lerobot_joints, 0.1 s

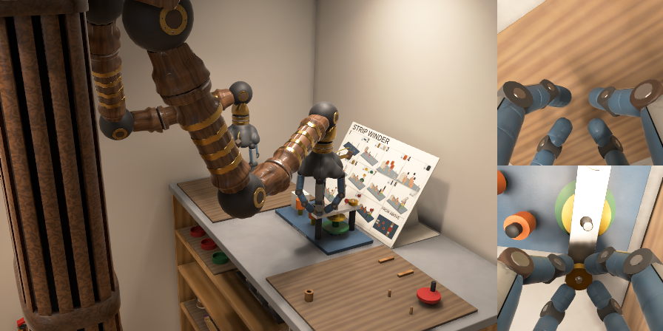R joints -9 20 -20 89 7 -108 158, 621 4 119, 0 0 -100, -62 -79 0, 27, tips 0 -24 179, 22 -2 178, 2 23 178, -24 3 178. L joints 85 29 -89 105 30 -104 26, 551 392 108, 0 0 -100, -97 -25 0, 33, tips 0 26 178, 27 0 179, 0 -26 178, -27 0 179. Torso joints 604. Base. Camera -222 -1219 826, 41 83 -36, 89 -45 -1
{"right_j1.pos": -9.0, "right_j2.pos": 19.9, "right_j3.pos": -20.1, "right_j4.pos": 89.4, "right_j5.pos": 7.1, "right_j6.pos": -107.9, "right_j7.pos": 158.3, "right_grip.pos": 14, "right_thumb_x.pos": 0.0, "right_thumb_y.pos": -23.7, "right_thumb_z.pos": 178.8, "right_index_x.pos": 22.2, "right_index_y.pos": -2.2, "right_index_z.pos": 177.9, "right_middle_x.pos": 2.1, "right_middle_y.pos": 22.6, "right_middle_z.pos": 178.3, "right_ring_x.pos": -24.2, "right_ring_y.pos": 2.6, "right_ring_z.pos": 178.5, "left_j1.pos": 84.8, "left_j2.pos": 28.8, "left_j3.pos": -88.8, "left_j4.pos": 105.0, "left_j5.pos": 29.6, "left_j6.pos": -103.5, "left_j7.pos": 26.0, "left_grip.pos": 17, "left_thumb_x.pos": 0.0, "left_thumb_y.pos": 26.4, "left_thumb_z.pos": 178.4, "left_index_x.pos": 26.9, "left_index_y.pos": 0.1, "left_index_z.pos": 179.1, "left_middle_x.pos": 0.3, "left_middle_y.pos": -26.4, "left_middle_z.pos": 178.5, "left_ring_x.pos": -26.8, "left_ring_y.pos": -0.2, "left_ring_z.pos": 178.7, "t1.pos": 604.3, "forward.pos": 0.0, "left.pos": 0.0, "turn_left.pos": 0.0}

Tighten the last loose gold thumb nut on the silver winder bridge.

{"right_j1.pos": -9.1, "right_j2.pos": 19.9, "right_j3.pos": -20.1, "right_j4.pos": 89.6, "right_j5.pos": 7.1, "right_j6.pos": -108.1, "right_j7.pos": 158.6, "right_grip.pos": 15, "right_thumb_x.pos": 0.0, "right_thumb_y.pos": -24.6, "right_thumb_z.pos": 177.8, "right_index_x.pos": 24.1, "right_index_y.pos": -2.2, "right_index_z.pos": 176.9, "right_middle_x.pos": 2.1, "right_middle_y.pos": 24.5, "right_middle_z.pos": 177.3, "right_ring_x.pos": -25.6, "right_ring_y.pos": 1.5, "right_ring_z.pos": 177.5, "left_j1.pos": 84.8, "left_j2.pos": 28.7, "left_j3.pos": -88.8, "left_j4.pos": 105.0, "left_j5.pos": 29.6, "left_j6.pos": -103.5, "left_j7.pos": 26.0, "left_grip.pos": 17, "left_thumb_x.pos": 0.0, "left_thumb_y.pos": 26.3, "left_thumb_z.pos": 178.4, "left_index_x.pos": 27.3, "left_index_y.pos": 0.1, "left_index_z.pos": 179.6, "left_middle_x.pos": 0.4, "left_middle_y.pos": -26.3, "left_middle_z.pos": 178.4, "left_ring_x.pos": -26.2, "left_ring_y.pos": -0.1, "left_ring_z.pos": 178.6, "t1.pos": 604.4, "forward.pos": 0.1, "left.pos": 0.1, "turn_left.pos": 0.0}
